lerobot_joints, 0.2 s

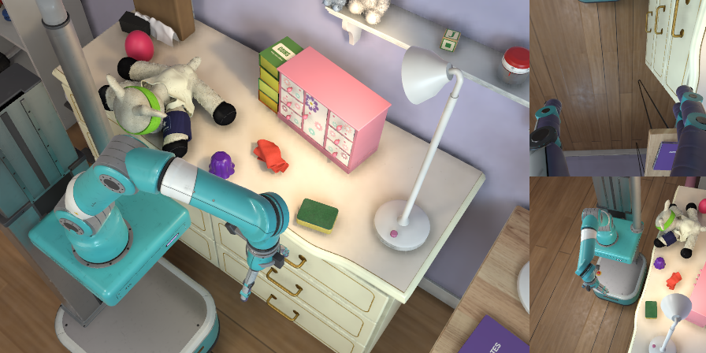R joints -15 27 72 -29 97 -105, 473 108 1026, 0 0 -100, 0 100 0, 106, tips 0 -63 122, 10 62 123, -10 62 123. Torso joints 500. Camera 758 -256 2062, -34 44 -83, 80 60 -1
{"j1.pos": -14.6, "j2.pos": 26.7, "j3.pos": 72.4, "j4.pos": -29.4, "j5.pos": 97.0, "j6.pos": -104.8, "grip.pos": 100, "thumb_x.pos": 0.0, "thumb_y.pos": -63.4, "thumb_z.pos": 122.3, "index_x.pos": 9.7, "index_y.pos": 62.3, "index_z.pos": 123.3, "middle_x.pos": -9.7, "middle_y.pos": 62.3, "middle_z.pos": 123.3, "t1.pos": 499.9}

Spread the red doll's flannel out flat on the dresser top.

{"j1.pos": -14.6, "j2.pos": 26.7, "j3.pos": 72.4, "j4.pos": -29.4, "j5.pos": 97.0, "j6.pos": -104.8, "grip.pos": 100, "thumb_x.pos": 0.0, "thumb_y.pos": -62.4, "thumb_z.pos": 122.3, "index_x.pos": 9.7, "index_y.pos": 61.3, "index_z.pos": 123.3, "middle_x.pos": -9.7, "middle_y.pos": 61.3, "middle_z.pos": 123.3, "t1.pos": 499.9}
